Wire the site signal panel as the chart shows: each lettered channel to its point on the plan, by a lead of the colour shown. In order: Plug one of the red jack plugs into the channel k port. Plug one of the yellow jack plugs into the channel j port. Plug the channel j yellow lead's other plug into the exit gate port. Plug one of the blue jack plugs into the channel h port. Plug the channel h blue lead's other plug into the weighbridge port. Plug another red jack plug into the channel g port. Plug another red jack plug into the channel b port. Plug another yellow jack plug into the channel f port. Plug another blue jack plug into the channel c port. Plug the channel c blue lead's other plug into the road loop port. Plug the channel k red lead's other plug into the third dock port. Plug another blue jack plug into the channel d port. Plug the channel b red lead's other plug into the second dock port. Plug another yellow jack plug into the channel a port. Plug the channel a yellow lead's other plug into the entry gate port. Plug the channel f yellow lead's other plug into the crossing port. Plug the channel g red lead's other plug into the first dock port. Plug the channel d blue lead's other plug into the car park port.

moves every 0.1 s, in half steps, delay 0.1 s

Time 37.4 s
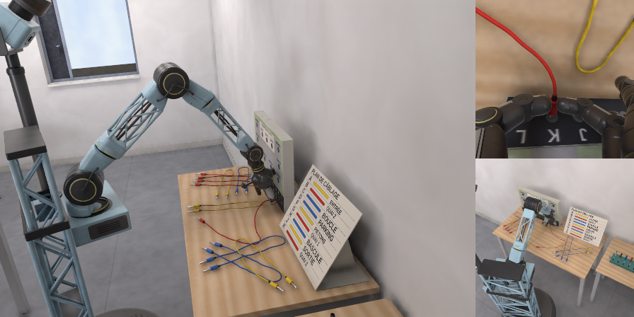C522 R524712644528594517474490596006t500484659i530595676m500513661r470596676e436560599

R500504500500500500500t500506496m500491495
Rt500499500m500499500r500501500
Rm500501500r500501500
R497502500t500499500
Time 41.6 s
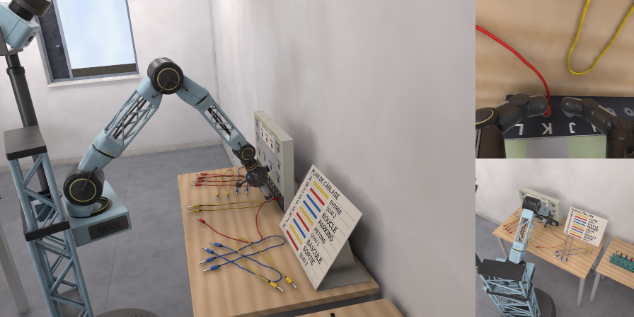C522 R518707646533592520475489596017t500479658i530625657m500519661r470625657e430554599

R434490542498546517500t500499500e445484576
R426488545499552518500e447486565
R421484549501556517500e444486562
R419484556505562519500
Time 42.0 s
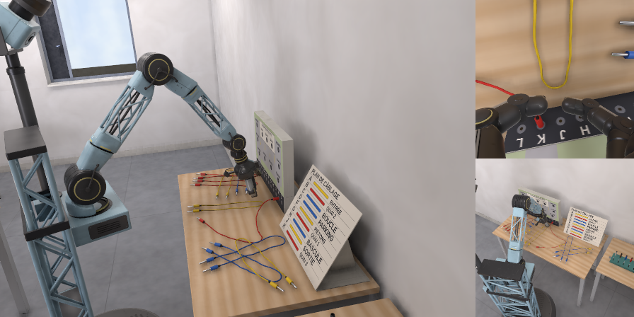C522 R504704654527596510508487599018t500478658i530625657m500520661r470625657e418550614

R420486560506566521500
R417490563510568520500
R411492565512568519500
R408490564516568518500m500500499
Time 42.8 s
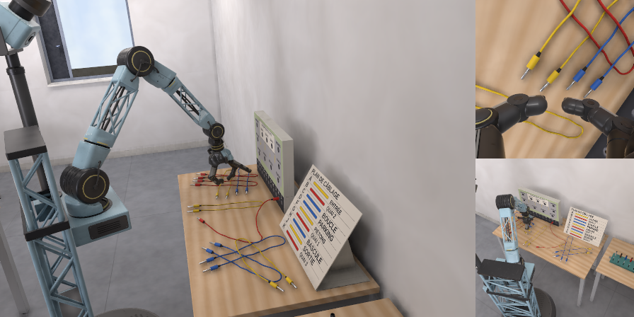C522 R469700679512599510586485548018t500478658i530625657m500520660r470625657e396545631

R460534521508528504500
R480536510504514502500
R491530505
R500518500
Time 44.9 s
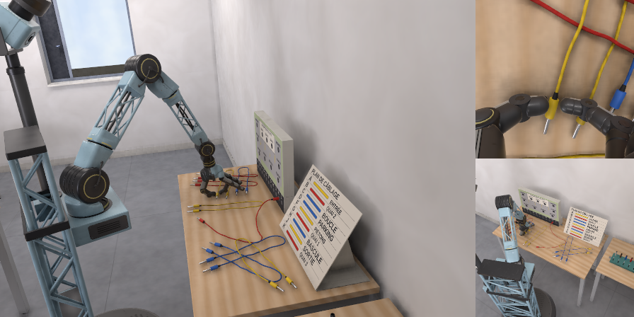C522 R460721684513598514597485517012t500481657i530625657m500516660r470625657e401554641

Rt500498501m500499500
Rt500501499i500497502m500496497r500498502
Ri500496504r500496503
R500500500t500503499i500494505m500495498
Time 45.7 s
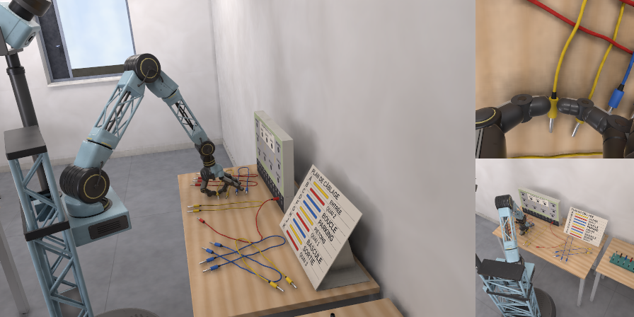C522 R460719684513598514597485517007t500483657i530618663m500513659r470620661e400553641

R498452501t500505498i500496503m500494497r500496503
R498456501i500496503m500493497r500496503
R500470500t500505497i500499500m500492496r500495503
Rt500506497i500498501m500491495r500496503
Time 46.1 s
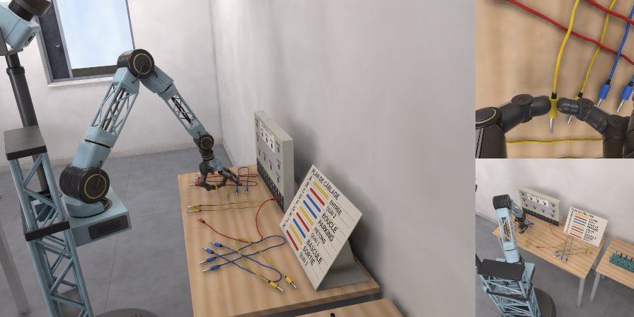C522 R459711684513598514597484517006t500483657i530613666m500513660r470614665e395548638

R500500500i500496502m500490495r500496502
hold
Rt500507496i500496503m500488494r500497502
hold
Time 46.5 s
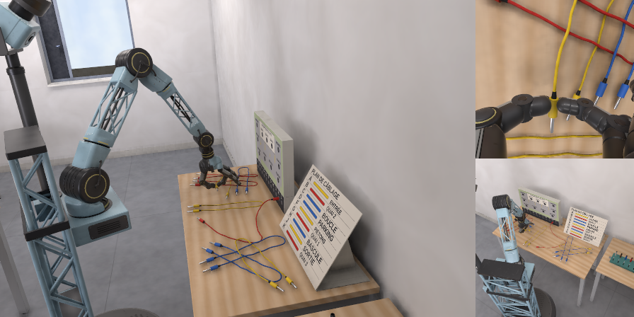C522 R459709684513598514597485517006t500483658i530609668m500513660r470609669e394547637

R500490503t500509495i500496502m500487493r500497502
R502470509500498500500
R502442516497496500500t500510495i500496502m500485492r500496502e457482501
R504416525493494501500e443476502
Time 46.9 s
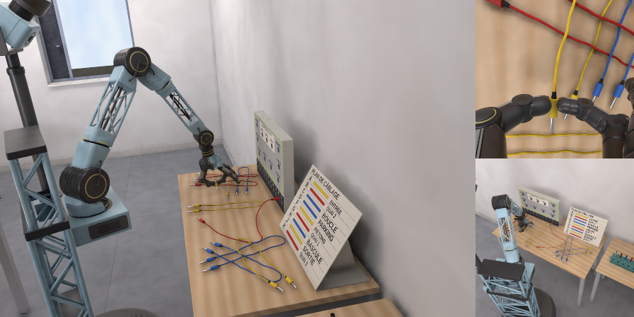C522 R460705685513598514597485518006t500483658i530605671m500513660r470606670e393546637

R502400529490494500500t500511494i500497502m500483491r500496502e441474493
R505392526490494500500e448472485
R504390525490492500500t500511493i500497502m500482489r500496502
R499388528492490499500t500512492i500497502m500481488r500497502
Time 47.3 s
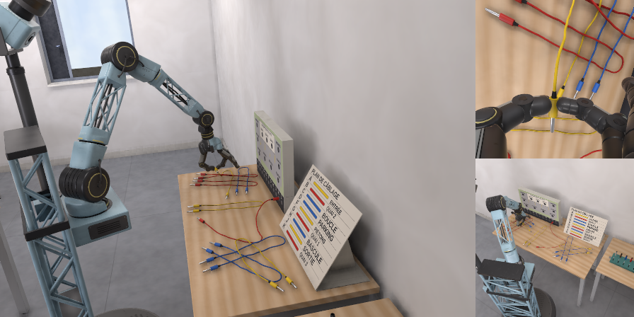C522 R460685690512599509596486523005t500483658i530602672m500512661r470602672e381541635

R498386530490490497500i500496502r500496502
R501386524489488499500t500513492i500496502m500480487
R507386525490486500500i500496502m500479487r500497502
R508390527490486500500
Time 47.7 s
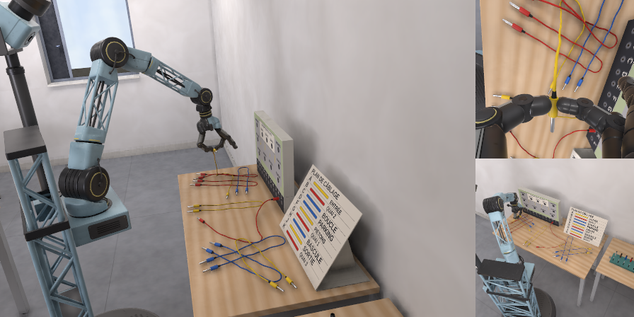C522 R460662696513599503594487532005t500484658i530598675m500512661r470598674e374536630

R509390528492486499500i500497501r500497501
R509392528490486497500
R511392530490486497500
R506390533492486499500
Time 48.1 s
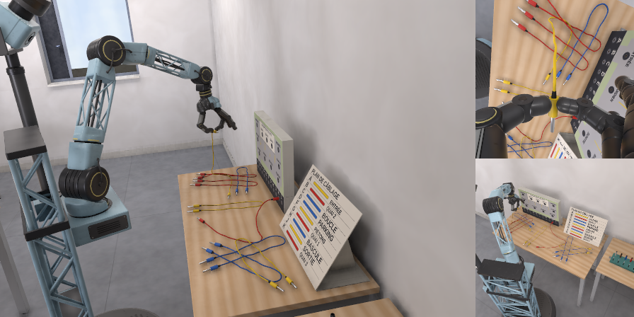C522 R462639701514599499590488542005t500483658i530595676m500512661r470595676e372534628

R503388530492486499500
R506386523494486499500e499504508
R506386518496486498500
R503388513497486500500
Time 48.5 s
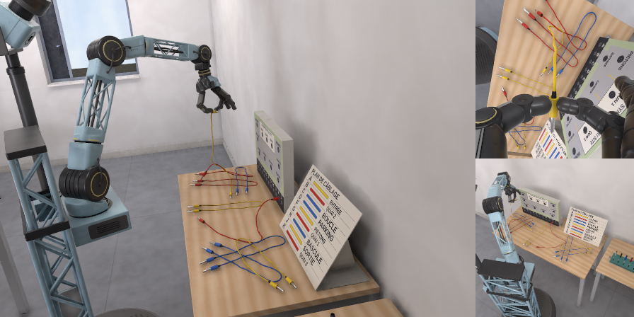C522 R464616707515599496585489551005t500483658i530595676m500512661r470595676e372534628

R500388510497484500500
R503386508497484500500
R503384508497486500500
R501386507497486500500
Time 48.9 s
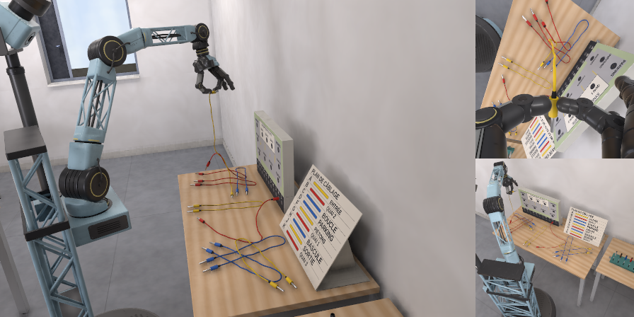C522 R464593709517599496579489560005t500483658i530595676m500512661r470595676e373534628

R502394496498486501500
R506404475500486500500
R514416446500486500500
R516426424500484500500
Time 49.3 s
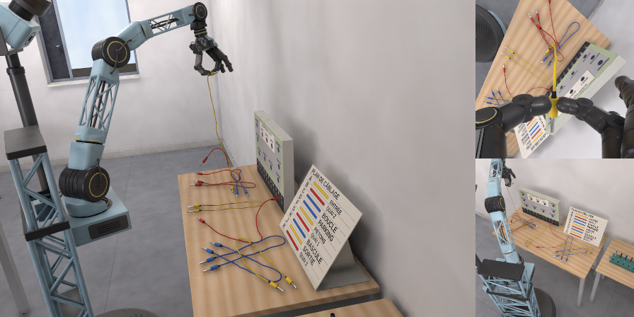C522 R464572706517598497573489568005t500483658i530595676m500512661r470595676e376535628

R518432410498484501500
R519436404498486501500
R518442400500486500500
R518452397500486500500
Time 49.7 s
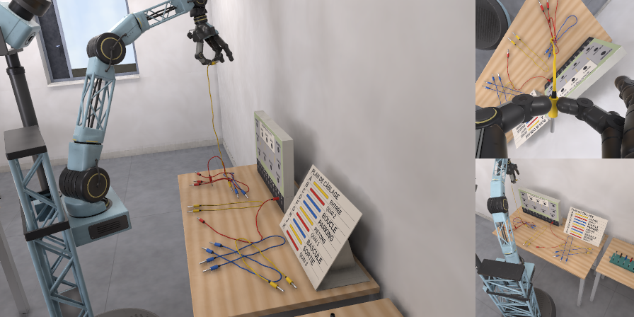C522 R468558688517599499565490576005t500483658i530595676m500512661r470595676e376531618

R517466392500486500500
R519486388498486501500
R518496387498484501500
R517496385500484500500
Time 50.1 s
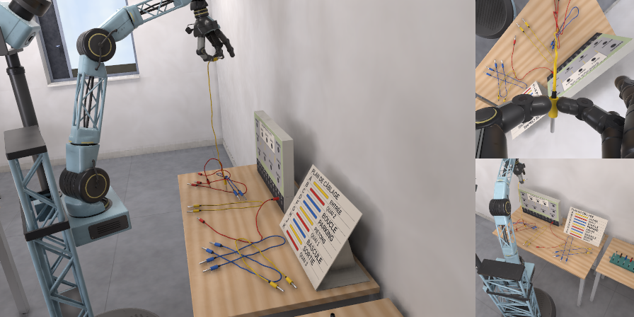C522 R471553666517599501556490582005t500483658i530595676m500512661r470595676e372526604

R518496387500486500500
R519498388500486500500
R518500390498486501500
R515500386497486500500
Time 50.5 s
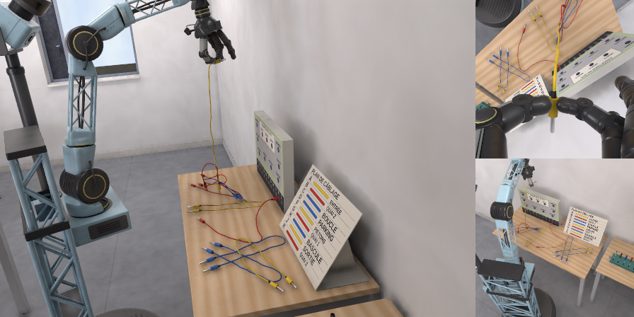C522 R475552643517599503547489588005t500483658i530595676m500512661r470595676e367522591

R514500385499486498500
R515500384500486500500
R517502385500486500500
R521504387498486501500
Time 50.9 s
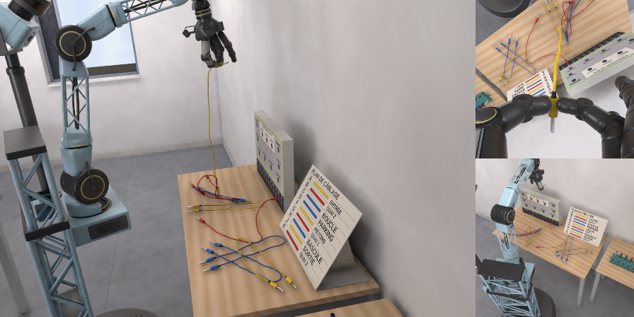C522 R477553619517598505537489592005t500483658i530595676m500512661r470595676e362520582

R521504384498486501500
R521504384500486500500
R520500383499486498500
R518494384499486498500
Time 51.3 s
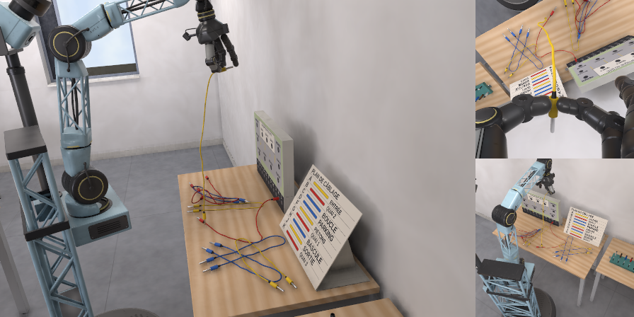C522 R481554596516599507527489596005t500483658i530595676m500512661r470595676e361520578

R521496384497486500500
R521502382498486501500
R520504380498486501500
R523502383499486498500e541508511
